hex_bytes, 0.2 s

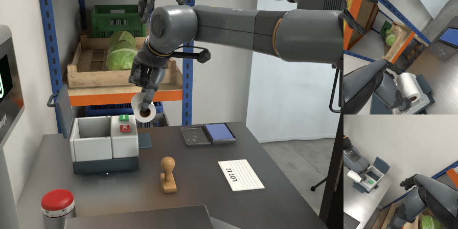R -18 148 1000, 0 100 0, -99 0 -15, 96, tips 17 -13 122, 29 106 124, 6 107 125, -18 107 121. L -69 305 788, -32 94 -6, 22 1 -97, 41, tips 17 -7 124, 27 -85 125, 6 -45 63, -14 -43 56. Camera 482, 0 40 91, 100 0 0

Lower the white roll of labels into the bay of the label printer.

80080080080080080000080080080080080080080080080080080080060474C8C280876386BBAC800800800800800800800800800800800800
